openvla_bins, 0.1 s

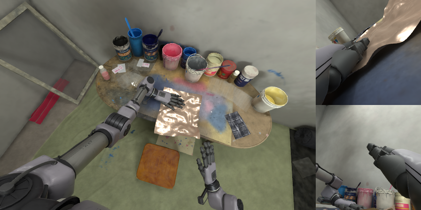R 170 246 624, -58 -57 58, 18 -79 -59, 30, tips 56 104 75, 30 143 97, 5 153 102, -20 144 97, -45 124 84. L 78 9 872, 40 49 78, -87 -6 48, 29, tips 56 -104 74, 30 -143 96, 5 -154 102, -20 -144 97, -45 -123 84. Base. Camera 1247, 0 -42 -91

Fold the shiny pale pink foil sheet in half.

128 128 128 128 128 128 79 128 128 128 128 128 128 128 128 128 128 128 128 128 128 128 129 127 127 128 130 127 69 128 128 128 128 128 128 128 128 128 128 128 128 128 128 128 128 128 128
